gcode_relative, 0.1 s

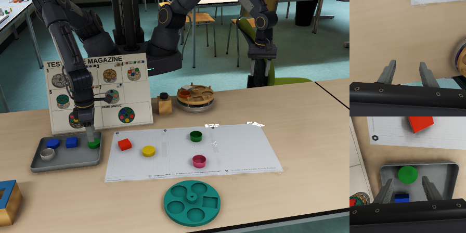R 543 -239 60, 0 0 -100, 100 -5 0, 60. L 450 491 170, -1 0 -100, -35 -94 0, 49. Base. Camera 1547 -141 722, -83 19 -53, 24 97 -3

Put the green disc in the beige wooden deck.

T1 G91 G1 X-0.2 Y-0.3 Z-4.4
